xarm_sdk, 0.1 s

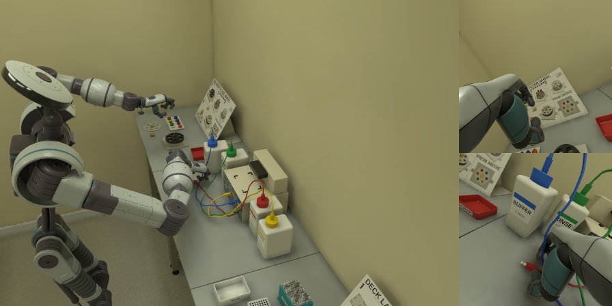R 657 210 16, 1 11 -99, 100 9 2, 16, tips 24 33 133, 26 84 135, 8 54 93. L 603 631 243, 54 15 -83, -80 -21 -56, 16, tips 24 -33 133, 26 -84 135, 9 -54 93. Base. Camera 250 -1488 1394, 27 78 -56, 95 -33 0
right.set_servo_cartesian([656.6, 210.2, 16.5, 178.7, -6.0, 95.5])
right.set_gripper_position(114)
right.move_thumb(24.2, 32.8, 133.4)
right.move_index(26.0, 83.8, 135.1)
right.move_middle(8.3, 54.5, 93.1)
left.set_servo_cartesian([603.0, 631.4, 243.2, -146.3, 0.3, -75.0])
left.set_gripper_position(114)
left.move_thumb(24.2, -32.7, 133.1)
left.move_index(25.7, -83.7, 135.0)
left.move_middle(8.7, -54.5, 93.1)
base.move(0.0, 0.0, 0.0)

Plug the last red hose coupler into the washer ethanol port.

right.set_servo_cartesian([658.6, 213.4, 1.5, 180.6, -6.3, 96.1])
right.set_gripper_position(113)
right.move_thumb(24.2, 32.9, 133.4)
right.move_index(25.2, 83.9, 135.2)
right.move_middle(8.1, 53.9, 92.7)
left.set_servo_cartesian([602.7, 631.2, 243.5, -146.3, 0.3, -75.1])
left.set_gripper_position(116)
left.move_thumb(24.4, -32.3, 133.3)
left.move_index(25.5, -83.7, 135.1)
left.move_middle(8.7, -54.2, 92.8)
